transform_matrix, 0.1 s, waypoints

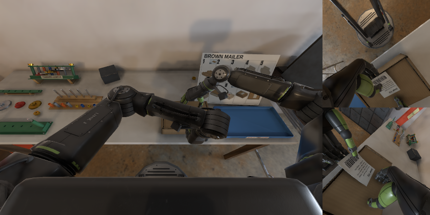R 440 -170 804, -6 -13 -99, 3 99 -13, 59, tips 15 10 125, 21 84 125, 4 84 125, -13 84 121, -27 87 109. L 315 -130 825, 79 1 -62, 62 0 79, 20, tips 15 -29 124, 21 -65 125, 4 -64 125, -12 -65 121, -28 -67 109. Base. Head 0 55. Camera 93 -2 1297, 57 0 -82, 0 -100 0
right matrix: -0.998 0.029 -0.060 0.440 0.036 0.991 -0.125 -0.170 0.056 -0.127 -0.990 0.804; gripper: 0.059; thumb: 0.015 0.010 0.125; index: 0.021 0.084 0.125; middle: 0.004 0.084 0.125; ring: -0.013 0.084 0.121; little: -0.027 0.087 0.109
left matrix: -0.009 0.618 0.786 0.315 1.000 0.003 0.009 -0.130 0.003 0.786 -0.618 0.825; gripper: 0.020; thumb: 0.015 -0.029 0.124; index: 0.021 -0.065 0.125; middle: 0.004 -0.064 0.125; ring: -0.012 -0.065 0.121; little: -0.028 -0.067 0.109
base: 0.000 0.000 0.000
head: 0.001 0.960

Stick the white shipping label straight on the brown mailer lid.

right matrix: -0.998 0.036 -0.058 0.442 0.043 0.990 -0.134 -0.174 0.053 -0.136 -0.989 0.817; gripper: 0.061; middle: 0.004 0.087 0.126; ring: -0.013 0.085 0.121
left matrix: -0.009 0.617 0.787 0.315 1.000 0.003 0.009 -0.130 0.003 0.787 -0.617 0.825; gripper: 0.011; thumb: 0.015 -0.033 0.124; index: 0.021 -0.060 0.125; middle: 0.004 -0.058 0.125; ring: -0.012 -0.060 0.121; little: -0.028 -0.062 0.109
head: -0.015 0.952
